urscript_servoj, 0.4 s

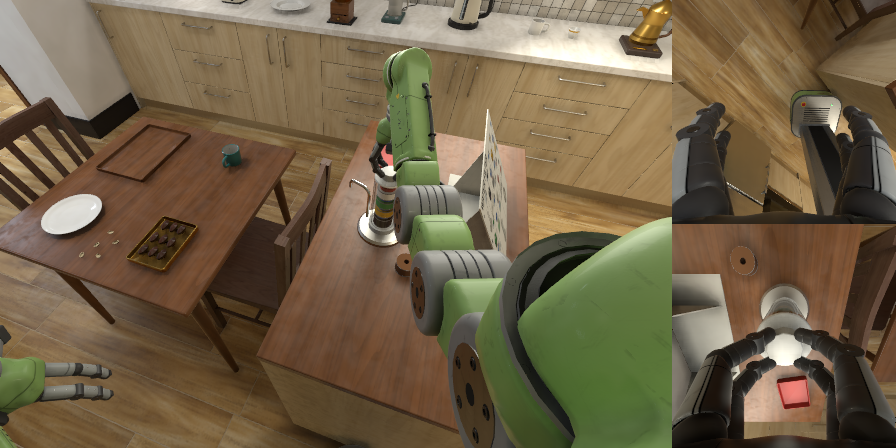R joints 27 53 9 53 115 153 44, 609 -468 234, 0 0 -100, 71 70 0, 19, tips 20 -16 146, 18 19 146, -18 19 146, -18 -17 146. L joints 18 -36 95 58 70 -160 142, 416 306 202, 0 0 -100, 0 -100 0, 126, tips 18 74 147, 18 -74 147, -18 -74 147, -18 74 147. Torso joints 834. Base. Head -28 50. Camera 101 -38 796, 57 -30 -77, -47 -88 0
servoj([0.4720, 0.9294, 0.1549, 0.9185, 2.0124, 2.6752, 0.7614]) # right
rq_move(216) # right
set_thumb([0.020, -0.016, 0.146]) # right
set_index([0.018, 0.019, 0.146]) # right
set_middle([-0.018, 0.019, 0.146]) # right
set_ring([-0.018, -0.017, 0.146]) # right
servoj([0.3175, -0.6325, 1.6552, 1.0190, 1.2240, -2.7845, 2.4769]) # left
rq_move(0) # left
set_thumb([0.018, 0.074, 0.147]) # left
set_index([0.018, -0.074, 0.147]) # left
set_middle([-0.018, -0.074, 0.147]) # left
set_ring([-0.018, 0.074, 0.147]) # left
set_torso([0.834])
set_base([0.000, 0.000, 0.0000])
set_head([-0.4894, 0.8714])

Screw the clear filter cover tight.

servoj([0.4687, 0.9604, 0.1010, 0.9455, 1.9966, 2.6939, 1.0811]) # right
rq_move(246) # right
set_thumb([0.018, 0.011, 0.132]) # right
set_index([0.019, -0.018, 0.126]) # right
set_middle([-0.018, -0.017, 0.126]) # right
set_ring([-0.017, 0.020, 0.125]) # right
servoj([0.3180, -0.6292, 1.6532, 1.0171, 1.2237, -2.7840, 2.4761]) # left
set_base([0.000, 0.000, -0.0001])
set_head([-0.4870, 0.8713])
